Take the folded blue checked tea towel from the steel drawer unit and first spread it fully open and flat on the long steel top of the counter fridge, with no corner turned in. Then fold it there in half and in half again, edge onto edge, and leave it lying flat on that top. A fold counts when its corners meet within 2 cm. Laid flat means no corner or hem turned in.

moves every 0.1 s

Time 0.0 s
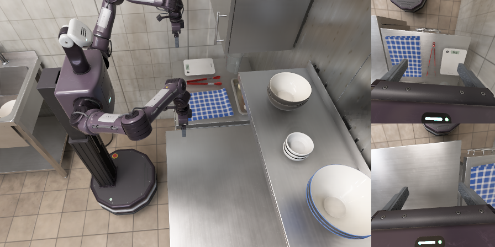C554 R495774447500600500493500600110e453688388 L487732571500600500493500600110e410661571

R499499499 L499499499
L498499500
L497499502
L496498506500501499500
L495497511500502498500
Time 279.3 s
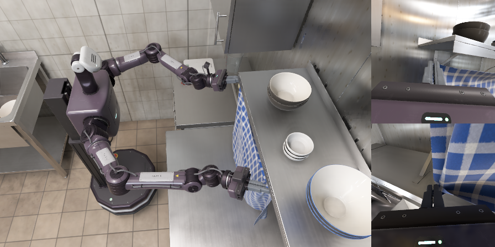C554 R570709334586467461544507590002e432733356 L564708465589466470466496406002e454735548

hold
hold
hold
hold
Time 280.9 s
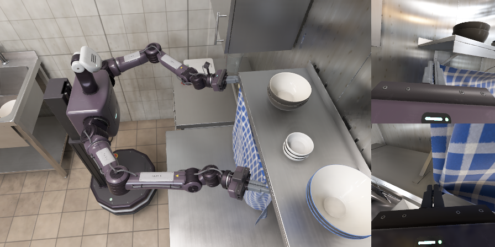C554 R570709334586467461544507590002e432733356 L564708465589466470466496406002e454735548

hold
hold
hold
hold
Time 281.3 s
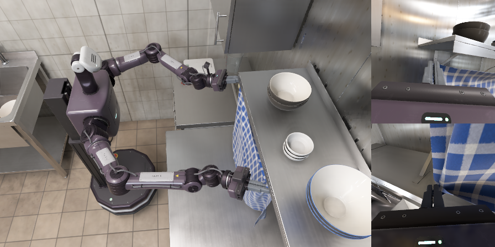C554 R570709334586467461544507590002e432733356 L564708465589466470466496406002e454735548

hold
hold
hold
hold
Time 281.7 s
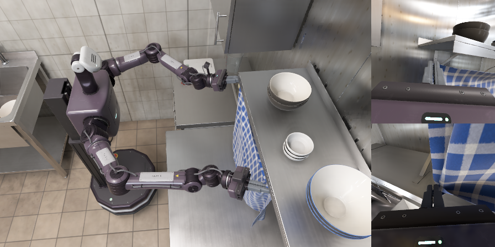C554 R570709334586467461544507590002e432733356 L564708465589466470466496406002e454735548

hold
hold
hold
R488510500504502503500e493499496 L487511501503501504500e497497509
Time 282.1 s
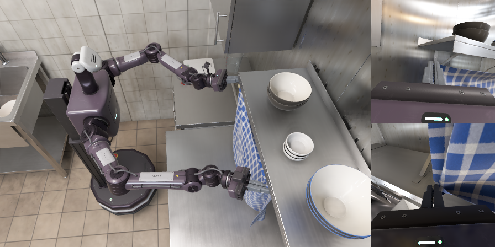C554 R569709334586468460544506590002e432733356 L564709465589467469466496406002e454735548

R477521499508505507500 L477523501507502508500
R471525499508505507500 L473528501507502508500
R473529500506504506500 L474531500505502508500
R477535499505503506500 L477537499504502508500
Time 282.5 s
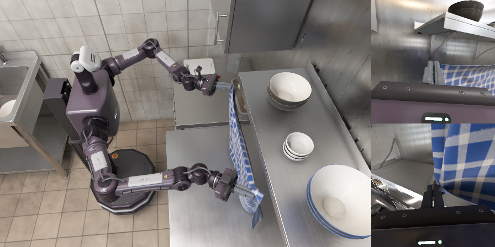C554 R559720333585480452549502587002e421737349 L554720465591480464463500407002e451734558

R479539498505502506500 L478539499503501507500
R477540498504501507500 L476540499503501507500
R474540499504501508500 L473541499504502507500
R473541499505500511500 L470541499504502508500e495506511
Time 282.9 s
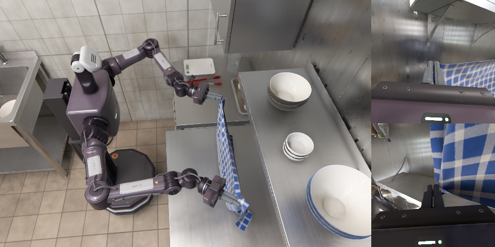C554 R548741332586495449551502586002e412743345 L542741463592494460460501408002e448739565

R473543499506500513500 L469544499505502509500
R473544499506500513500 L469544499506502509500
R473545499505500514500 L470545499506502509500
R473544499505500514500 L470544498506503509500
